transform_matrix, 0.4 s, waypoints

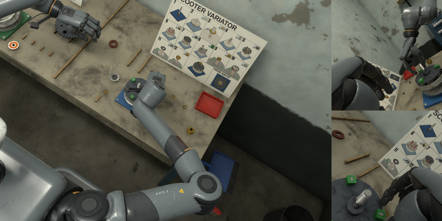R 598 -100 100, 4 1 -100, 96 29 4, 15, tips 17 24 123, 25 68 125, 6 44 75, -13 40 67. L 599 190 186, 16 -51 -84, -25 81 -54, 31, tips 17 -23 123, 26 -70 124, 6 -71 125, -15 -71 121. Base. Camera 103 -277 1106, 41 7 -91, 52 -84 17
right matrix: -0.291 0.956 0.037 0.598 0.957 0.291 0.014 -0.100 0.002 0.039 -0.999 0.100; gripper: 0.015; thumb: 0.017 0.024 0.123; index: 0.025 0.068 0.125; middle: 0.006 0.044 0.075; ring: -0.013 0.040 0.067
left matrix: -0.955 -0.248 0.161 0.599 -0.296 0.805 -0.513 0.190 -0.002 -0.538 -0.843 0.186; gripper: 0.031; thumb: 0.017 -0.023 0.123; index: 0.026 -0.070 0.124; middle: 0.006 -0.071 0.125; ring: -0.015 -0.071 0.121
base: 0.000 0.000 0.000

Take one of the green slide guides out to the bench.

right matrix: -0.290 0.956 0.034 0.599 0.957 0.290 0.009 -0.100 -0.001 0.036 -0.999 0.098; gripper: 0.016; index: 0.026 0.068 0.125; ring: -0.013 0.040 0.066
left matrix: -0.955 -0.250 0.161 0.598 -0.298 0.807 -0.511 0.190 -0.002 -0.536 -0.844 0.185; middle: 0.006 -0.070 0.125
